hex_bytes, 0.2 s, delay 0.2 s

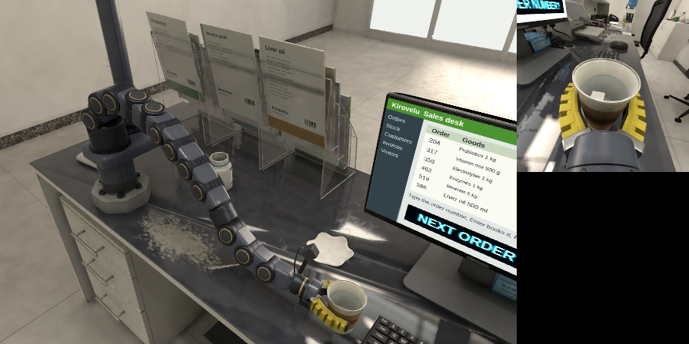R 171 630 458, 86 10 -50, -51 0 -86, 55. Camera 707, 0 56 83, 100 0 0

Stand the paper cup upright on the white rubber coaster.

8017BA77089E7F47E77AB
